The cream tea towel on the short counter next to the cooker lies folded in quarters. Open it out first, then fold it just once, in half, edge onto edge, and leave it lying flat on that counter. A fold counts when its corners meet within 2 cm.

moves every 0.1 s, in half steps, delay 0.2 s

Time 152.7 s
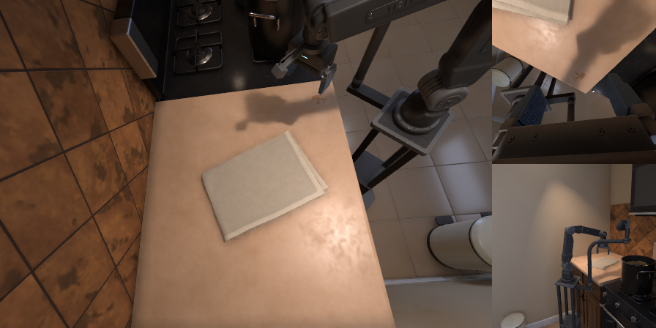C567 R525626361500600500425500566094

hold
R488508482500512500500
R473520456500532500500
R455532429500552500500
R445540413500564500500
R440544405500570500500
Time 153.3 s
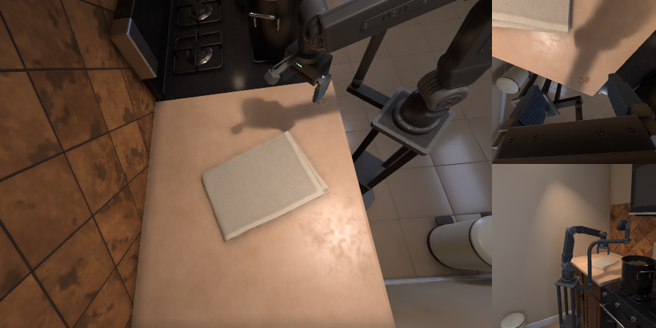C567 R521629355500600500436500577094

R440544403500572500500
R438544401498574502500
R438546401498574502500
R440546403500572500500
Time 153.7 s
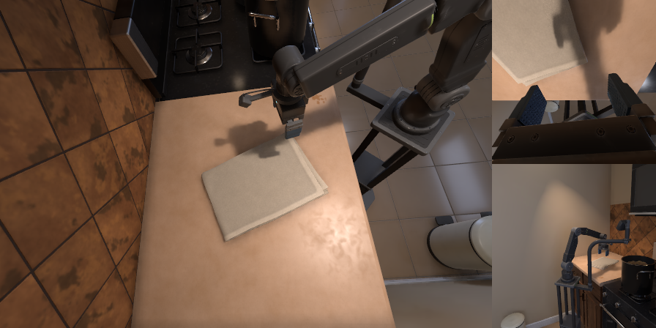C567 R508638335501600501481499598094

R440544403500572500500
R445538413498564502500
R455532431498550502500
R473520458500532500500
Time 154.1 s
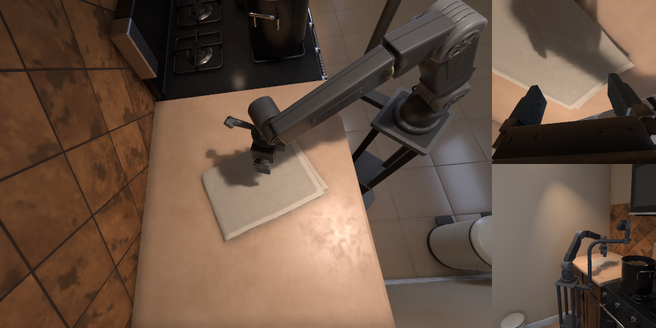C567 R496647315501600501533499594094

R488508482500514500500
hold
hold
hold
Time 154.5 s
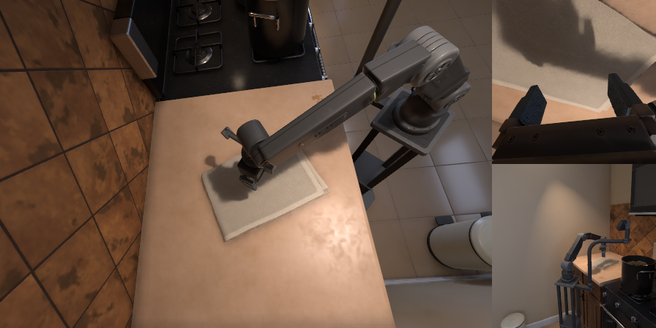C567 R491651307500600500551499586094

hold
R500520500
R500542500
R500564500
R500572500
